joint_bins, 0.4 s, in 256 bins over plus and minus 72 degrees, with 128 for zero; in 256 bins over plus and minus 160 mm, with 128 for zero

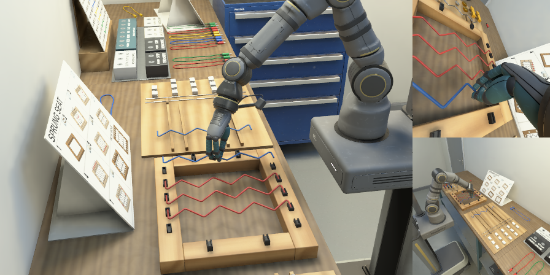R joints 15 19 19 115 46 27 -84, 484 101 78, 0 0 -100, 68 74 0, 2, tips 13 32 105, 20 46 105, 6 46 105. Torso joints 575. Base. Camera 636 1123 743, -10 -85 -51, -99 13 -2

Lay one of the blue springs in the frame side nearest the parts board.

128 128 128 128 128 128 127 0 128 128 128 128 128 128 128 128 128 128 128 128 128
